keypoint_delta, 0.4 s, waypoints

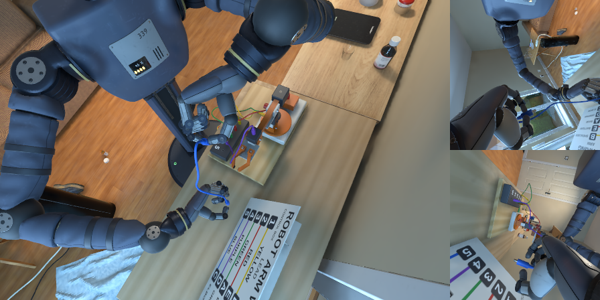R -93 674 116, 89 46 -4, 4 2 100, 14, tips 17 27 106, 17 67 107, 6 44 74, -10 40 66, -21 39 59. L -95 362 159, -16 58 -80, 98 0 -20, 1, tips 19 -34 107, 20 -55 109, 6 -46 63, -10 -43 56, -22 -42 50. Base. Camera 869, -15 91 38, 99 16 0

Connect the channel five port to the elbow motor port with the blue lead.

R500500499500500511499499493t500504500i500492500m500500500r500500500l500500500 L500500500495500501504500499t501493497i501508494m500501501r500501500l501501501 B500500500
